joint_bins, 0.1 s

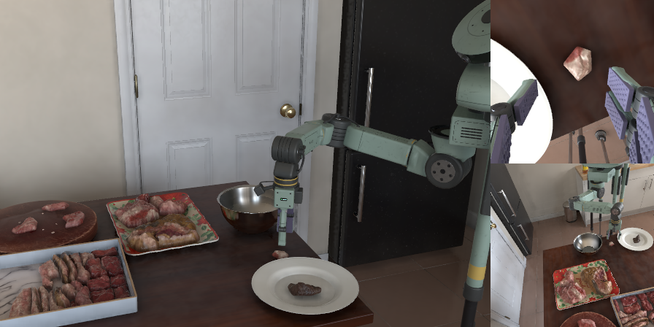R joints 9 98 -83 101 -81 95 76, 604 339 78, 1 0 -100, 28 -96 0, 70. Torso joints 580. Camera 78 1705 814, 40 -85 -34, -90 -43 1

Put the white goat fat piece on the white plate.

128 128 128 128 128 128 128 149 128
